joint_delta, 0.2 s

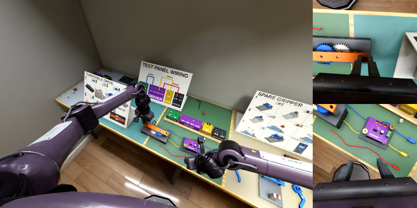R joints 62 51 -101 122 -48 -47 -56, 372 -120 123, 35 12 -93, 32 -95 -1, 60. L joints 57 22 -66 51 -77 -29 91, 564 181 84, 0 0 -100, 32 95 0, 15. Torso joints 871. Base. Camera 134 16 780, 65 14 -75, 20 -98 0

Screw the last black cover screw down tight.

R500501500500501500500500 L500500500501500500500485 B500500500
